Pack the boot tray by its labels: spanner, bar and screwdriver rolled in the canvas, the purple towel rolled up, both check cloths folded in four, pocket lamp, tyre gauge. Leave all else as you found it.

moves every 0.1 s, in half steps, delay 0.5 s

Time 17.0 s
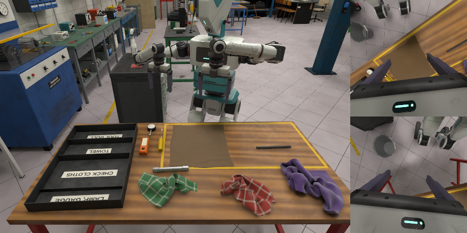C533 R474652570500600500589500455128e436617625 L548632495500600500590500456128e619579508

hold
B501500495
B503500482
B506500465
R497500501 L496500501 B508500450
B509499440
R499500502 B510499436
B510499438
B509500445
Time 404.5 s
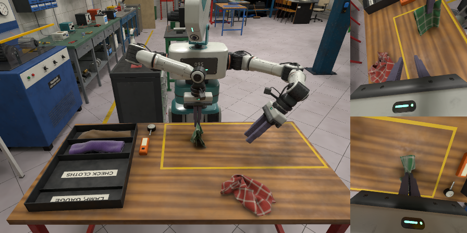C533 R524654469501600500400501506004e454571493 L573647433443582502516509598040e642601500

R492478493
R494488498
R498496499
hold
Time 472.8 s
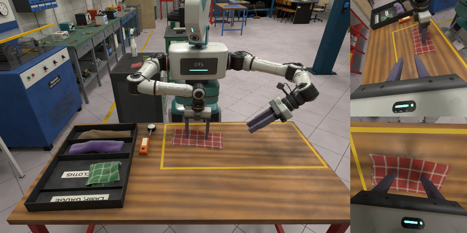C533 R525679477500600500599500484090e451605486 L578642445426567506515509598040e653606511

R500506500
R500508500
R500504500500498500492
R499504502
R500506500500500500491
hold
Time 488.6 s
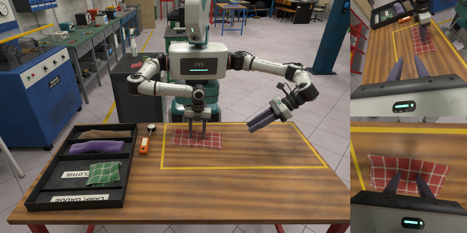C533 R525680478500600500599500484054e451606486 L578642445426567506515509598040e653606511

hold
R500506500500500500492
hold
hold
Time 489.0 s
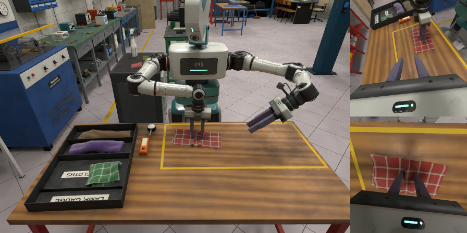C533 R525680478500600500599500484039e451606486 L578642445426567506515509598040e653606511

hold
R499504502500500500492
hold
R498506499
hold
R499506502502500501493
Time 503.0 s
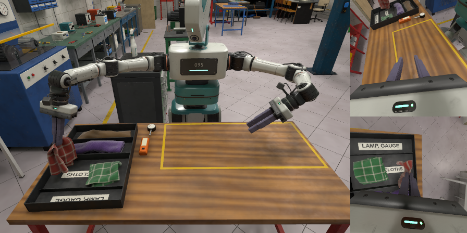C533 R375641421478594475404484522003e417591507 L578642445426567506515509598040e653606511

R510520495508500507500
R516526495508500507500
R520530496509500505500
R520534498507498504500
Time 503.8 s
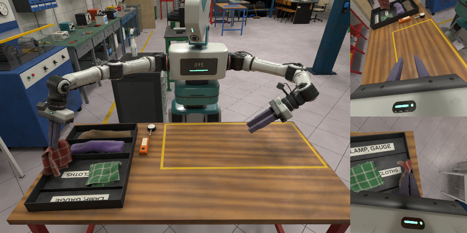C533 R371645420471594480408479533003e423592501 L578642445426567506515509598040e653606511

R523514499506496508500
R526514498506496506500
R528514497506496506500
R529514495506496506500
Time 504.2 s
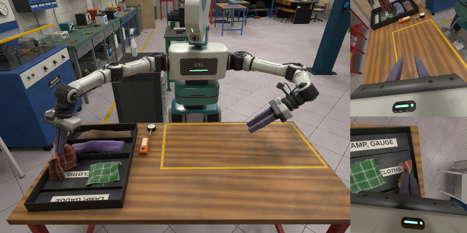C533 R376652420468594485409474531003e424595500 L578642445426567506515509598040e653606511

R529514495506496506500
R531514496506496506500
R528514497506496506500
R527512496506496506500
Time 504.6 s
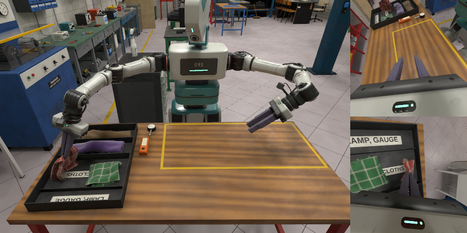C533 R381655419464592489409468527003e424596500 L578642445426567506515509598040e653606511

R527512496506494508500
R525514496506494508500
R520516496505496510500
R520520496506498513500
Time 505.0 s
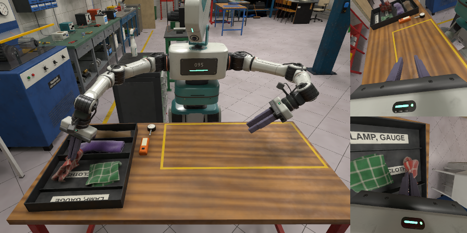C533 R387658418460591491410462523003e426597499 L578642445426567506515509598040e653606511

R520520496505496516500
R520520496504496518500
R518522496505496516500
R518522496505496516500
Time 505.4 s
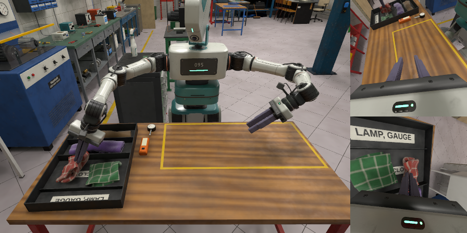C533 R394661417454589494412456517003e428598497 L578642445426567506515509598040e653606511

R516518497503496516500
R514516496503494516500
R509512499504496514500
R507508498504498512500
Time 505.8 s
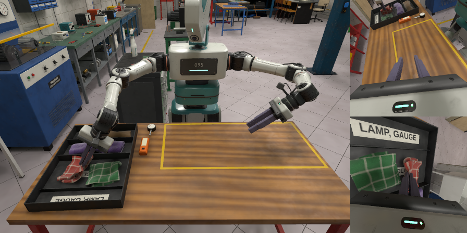C533 R398666416444583496417445513003e432601494 L578642445426567506515509598040e653606511

R504504499502498507500
hold
hold
hold
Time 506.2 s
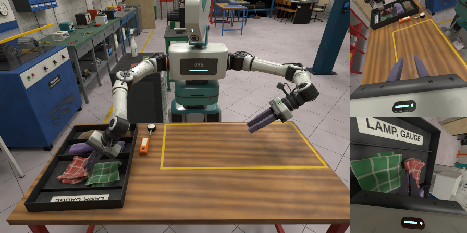C533 R402670416435576496424435508003e437604492 L578642445426567506515509598040e653606511

R501502498
R501504496501498503500
R503508492503496503500
R503510491503496503500
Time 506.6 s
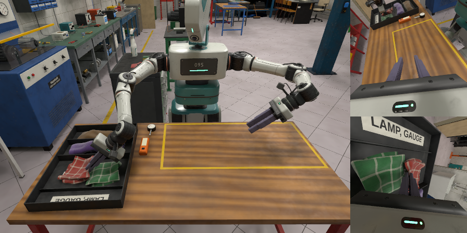C533 R403672416430572496428431506003e439605491 L578642445426567506515509598040e653606511

R503510491501496503500
R503508491501496503500
R502508494501498503500
R502506494501498503500
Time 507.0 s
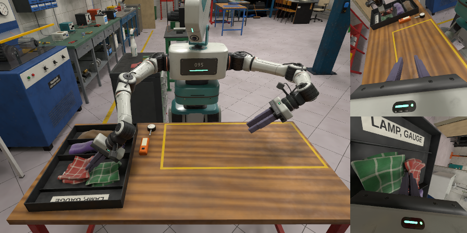C533 R403672415430572496428431505003e439606491 L578642445426567506515509598040e653606511

hold
hold
hold
R498498499500500500514
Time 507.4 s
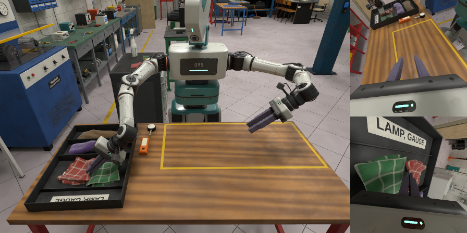C533 R403674413429570496430429502003e443608489 L578642445426567506515509598040e653606511

R496496499500500500513
R496494499
R497494501500500500514
R502496501499500497500
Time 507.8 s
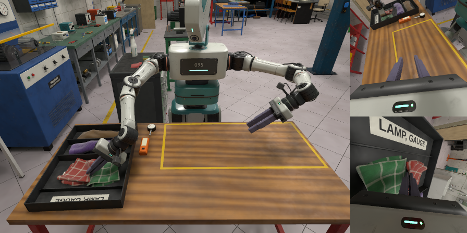C533 R404675412428570495430428501003e444609489 L578642445426567506515509598040e653606511

R506496500500500494507
R510496501499498489500
R513498500498498487510
R513498500496500486500
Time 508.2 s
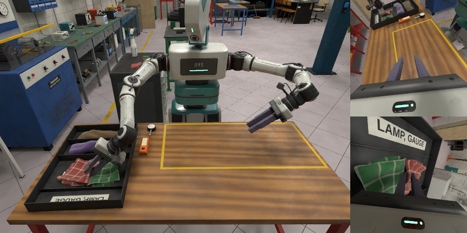C533 R403674412428570495430428501016e444609489 L578642445426567506515509598040e653606511

R513496498496500486500
R513492500497500484500
R513490500497500484503
R513488500497500482500
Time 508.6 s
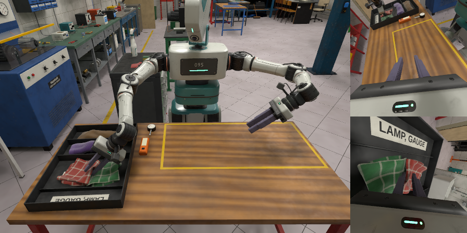C533 R404673412432573495427432501023e442607489 L578642445426567506515509598040e653606511

R513486500497498482500
R510486501497500482500
R508484501497500484500
R502478501495500484500
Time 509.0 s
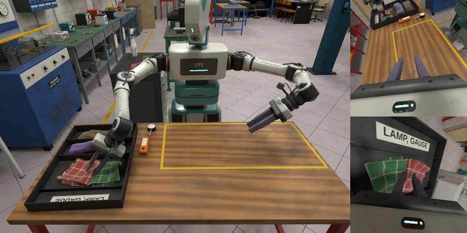C533 R408672412441581492419441503029e438604491 L578642445426567506515509598040e653606511

R497474503492500485504
R488468504492500485500
R483464507492500485500
R478462509492500485500
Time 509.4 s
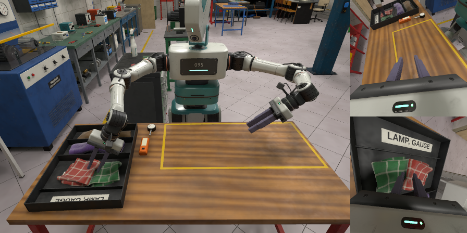C533 R410668412452587490412453503029e433601494 L578642445426567506515509598040e653606511

R478462509494500485497
R476464509494498487500
R478468508494498487500
R483476507494500487500
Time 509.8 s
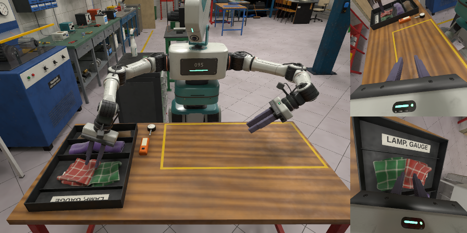C533 R408662413463592485407463506029e427598498 L578642445426567506515509598040e653606511

R490482505495500490500
R495490503
hold
hold
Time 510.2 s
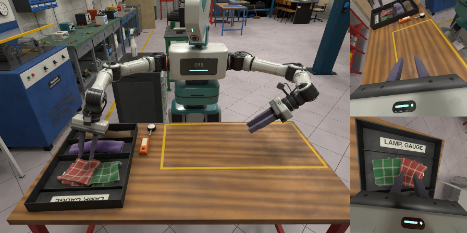C533 R403654415473594480404474506033e420595504 L578642445426567506515509598040e653606511

hold
hold
R493506502497514497497
R485514501492528493495
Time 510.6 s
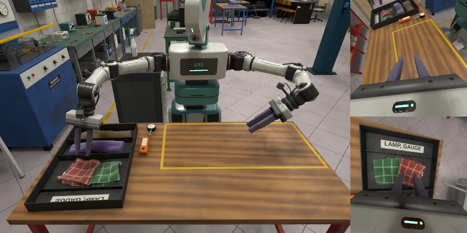C533 R402650416479595477402480507030e417594507 L578642445426567506515509598040e653606511

R478522503488534492505
R473526506488534492490
R468528506488534492497
R468530508488536492495
R468534508490534492500e489508515
R468534506489532494500
